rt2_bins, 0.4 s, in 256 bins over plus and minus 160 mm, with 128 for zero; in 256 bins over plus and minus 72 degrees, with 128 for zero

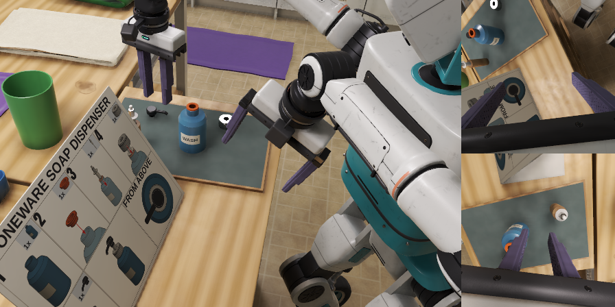R 498 -331 174, -1 1 -100, 67 -75 -1, 39. L 375 -33 220, 14 -36 -92, -61 70 -37, 128. Base. Camera 645 520 810, -26 -68 -69, -95 31 6

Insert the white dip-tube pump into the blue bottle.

0 170 124 129 128 128 128 176 130 86 113 98 146 164 0 128 128 128
